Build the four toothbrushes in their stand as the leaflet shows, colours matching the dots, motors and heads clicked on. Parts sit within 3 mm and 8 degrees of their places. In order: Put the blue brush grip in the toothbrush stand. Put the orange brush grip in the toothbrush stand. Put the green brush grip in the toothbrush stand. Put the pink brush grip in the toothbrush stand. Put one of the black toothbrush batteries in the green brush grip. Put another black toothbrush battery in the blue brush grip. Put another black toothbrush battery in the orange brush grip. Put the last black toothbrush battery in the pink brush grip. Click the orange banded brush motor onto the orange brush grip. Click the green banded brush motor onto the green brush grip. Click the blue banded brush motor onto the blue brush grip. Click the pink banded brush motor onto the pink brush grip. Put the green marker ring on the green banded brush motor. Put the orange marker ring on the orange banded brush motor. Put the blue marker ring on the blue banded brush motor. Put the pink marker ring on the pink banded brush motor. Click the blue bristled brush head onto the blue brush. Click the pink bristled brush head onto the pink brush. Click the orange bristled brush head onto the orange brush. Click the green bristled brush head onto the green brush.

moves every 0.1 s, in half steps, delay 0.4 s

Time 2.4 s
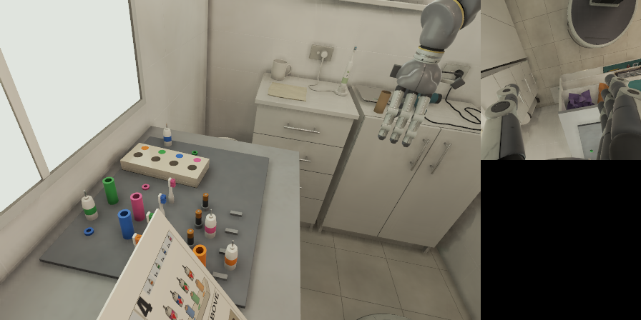C536 R625584425500600500456500410152t500408676i530590678m500590678r470590678e651435373

hold
R489498493
R472496482
R450494468
R431492458
R421492452
R415492448
R415492448
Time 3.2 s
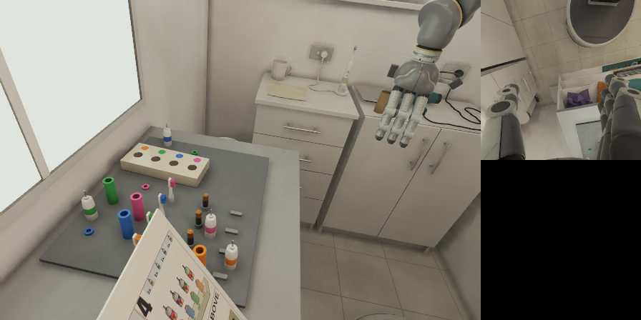C536 R620583422500600500456500410152t500408676i530590678m500590678r470590678e649434372

R415492448
R415494448
R414494447
R415494448
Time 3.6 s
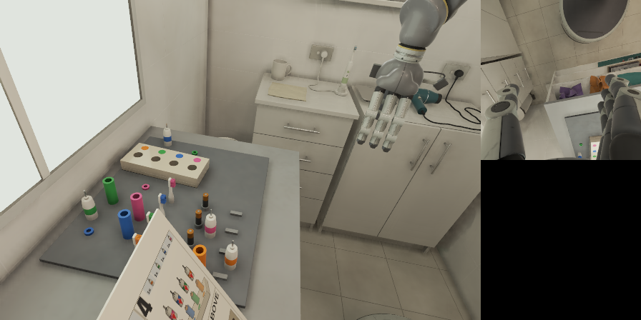C536 R600581410500600500456500410152t500408676i530590678m500590678r470590678e638432366

R421494452
R433496460
R450498468
R470498483
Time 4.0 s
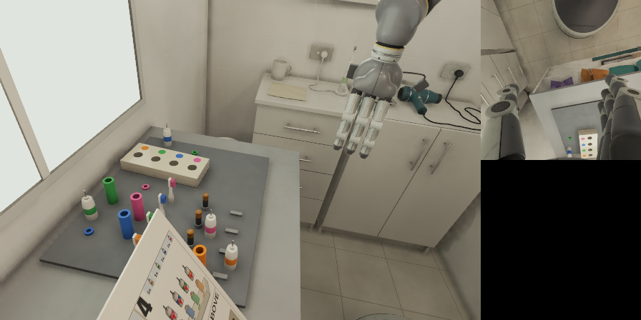C536 R584580400500600500456500410152t500408676i530590678m500590678r470590678e631432362

R489498493
hold
hold
B501500499
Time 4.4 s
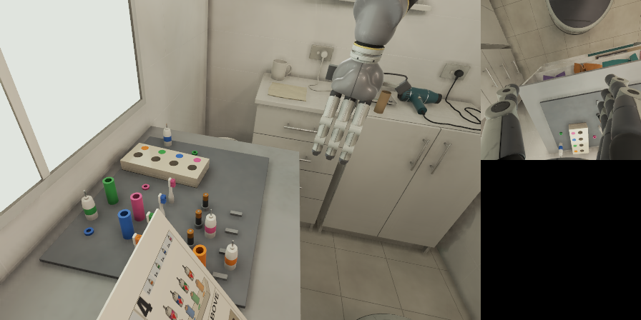C536 R570579392500600500456500410152t500408676i530590678m500590678r470590678e623434359

B508500492
R500500500 B520500480
B534499466
R497504505 B545498455
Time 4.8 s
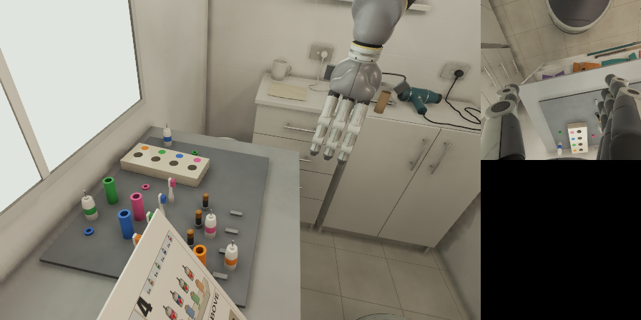C536 R570579392500600500456500410152t500408676i530590678m500590678r470590678e623434359

B553497447
R501500501500502500500 B558497443
R501500501 B561497442
B560497442
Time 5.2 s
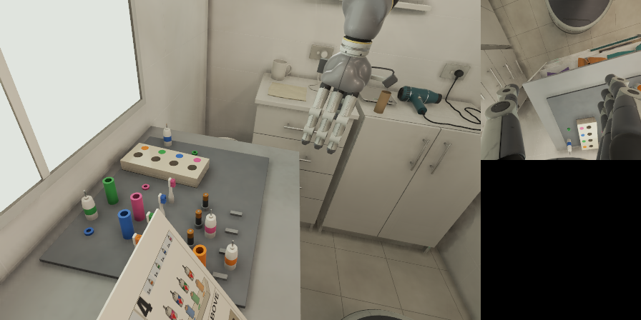C536 R567579405500600500450500414152t500408676i530590678m500590678r470590678e619434365

B555497446
B546498454
B536499465
R500498496 B524499477
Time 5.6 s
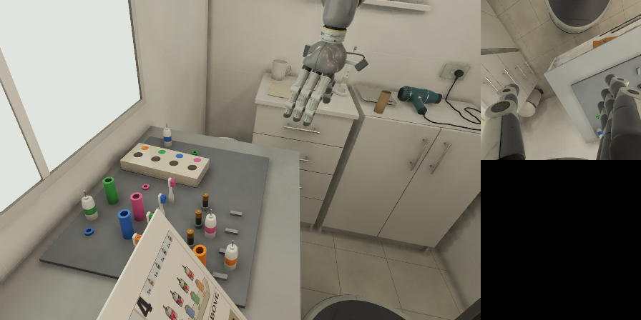C536 R564579440500600500433500426152t500408676i530590678m500590678r470590678e606434393

B511500490
R500498496 B502500504
B499500517
B499500530
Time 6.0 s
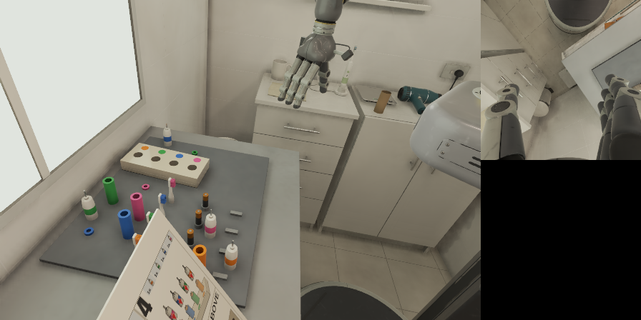C536 R565579458500600500425500433152t500408676i530590678m500590678r470590678e602434406

B500500542
R497500501500498500500 B500500552
B500500560
R500500497 B500500567
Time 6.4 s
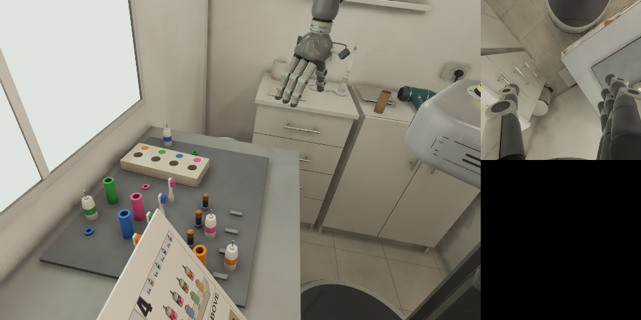C536 R560579456500600500428500431152t500408676i530590678m500590678r470590678e599434407

R498500499 B500500573
B500500575
B500500575
B500500573
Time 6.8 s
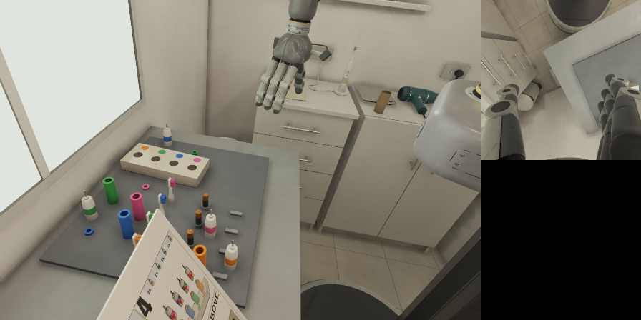C536 R543579444500600500440500420152t500408676i530590678m500590678r470590678e590434403

B500500569
B500500562
B500500554
B500500544
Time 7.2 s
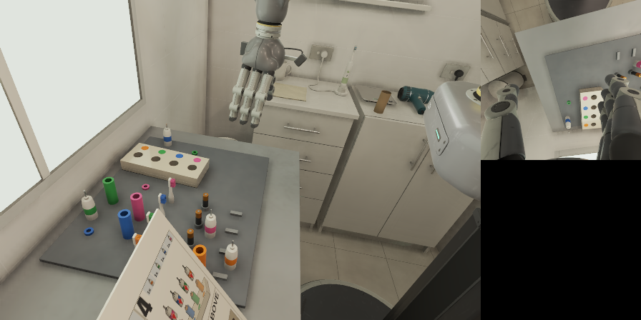C536 R519579418500600500462500407152t500408676i530590678m500590678r470590678e574434389

B500500532
R501500502 B500500519
hold
R502500504
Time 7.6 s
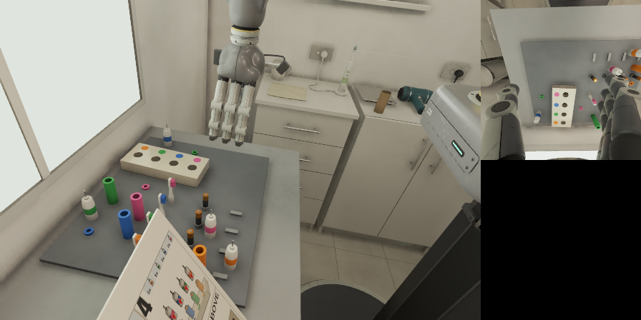C536 R507579398500600500479500402152t500408676i530590678m500590678r470590678e567434379

hold
hold
hold
Ri500503499r500503499
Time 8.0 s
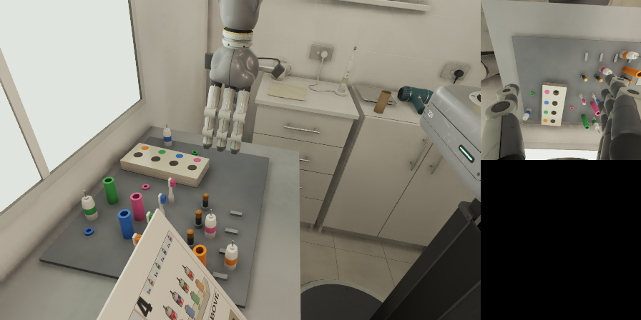C536 R506579395500600500482500402152t500408676i530590678m500590678r470590678e566434377

Ri500513494r500513494
Ri500520490r500520490
Ri500528482r500528482
Ri500522485r500522485
Ri500515489r500515489
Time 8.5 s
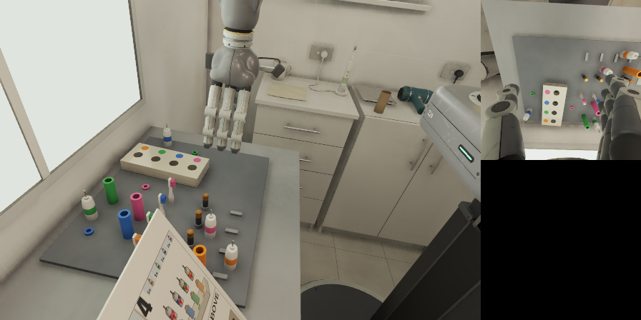C536 R506579395500600500482500402152t500408676i530592678m500590678r470592678e566434377

Ri500508494r500508494
hold
Rt500501500m500499500
R496502495500502500500t500509500m500491500
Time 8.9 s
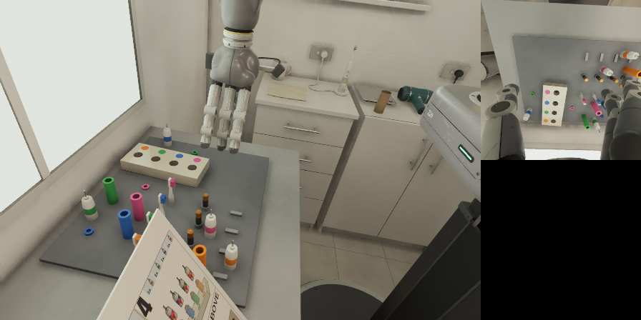C536 R506579395500600500482500402152t500407676i530620661m500590678r470620661e566434377

R488504488500504500500t500512500m500488500
R479508479500508500500t500511500m500489500
R470510472500512500500t500509499m500490499
R463514466498516501500t500508499m500489499
R458518460498518501500t500507500m500489500
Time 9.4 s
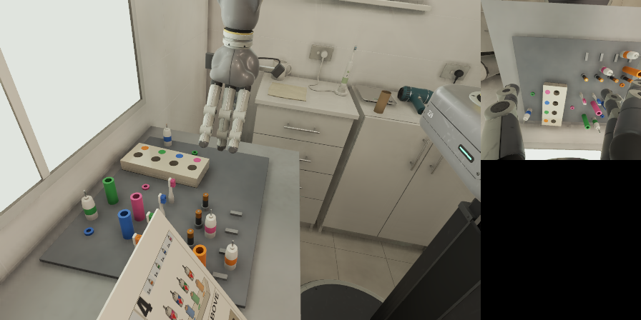C536 R505579395500600500481500402152t500409676i530624658m500588679r470624658e566434377

R454520457498518501500t500507500m500488500
R453522453498520501500t500507500m500487500
R450520452498520501500t500507500m500488500
R451520454501520502500t500508500m500488500
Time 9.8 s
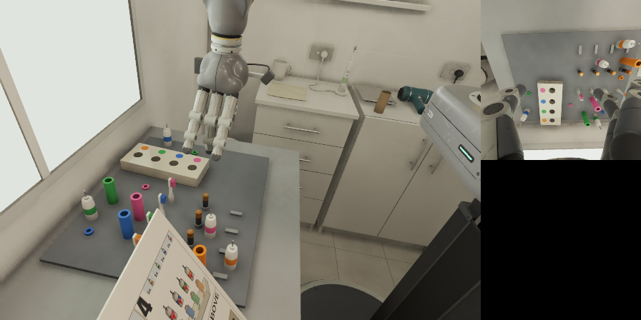C536 R498582388500600499471499404123t500424676i530623658m500570678r470623658e558437374

R451522454501520502500t500508500m500488500
R450520452498520501500t500509500m500488500
R451520454498520501500t500510500m500488500
R452522456499520503500t500510500m500488500
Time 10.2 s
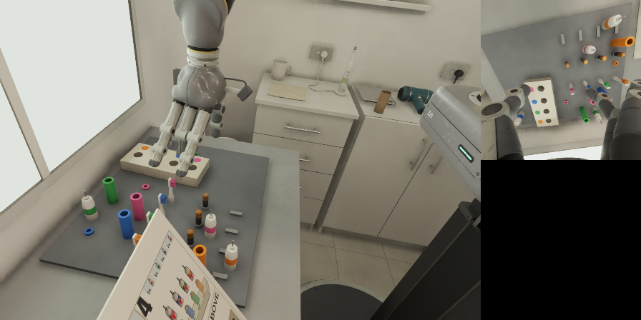C536 R487587378500600498456498410102t500431676i530623658m500556678r470623658e550443368

R453522453499520503500t500510500m500488500
R452520452499520503500t500509500m500488500
R451520454499520503500t500511500m500495500
R452522456499520503500t500511500m500495500
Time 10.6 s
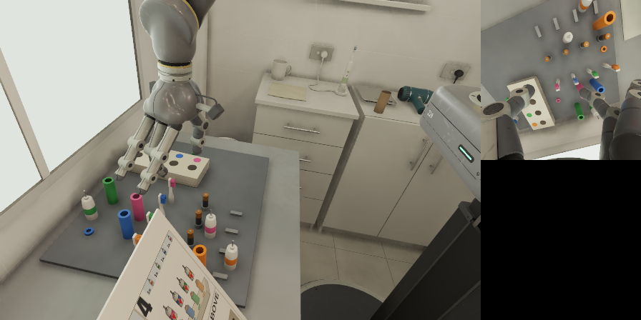C536 R477591369499600498444498417082t500439676i530623658m500544678r470623658e543448364

R454520457499518503500t500512500
R458518460499516503500t500512500
R465516467499514503500t500513499
R473512475498512501500t500503499i500501499m500495499r500501499
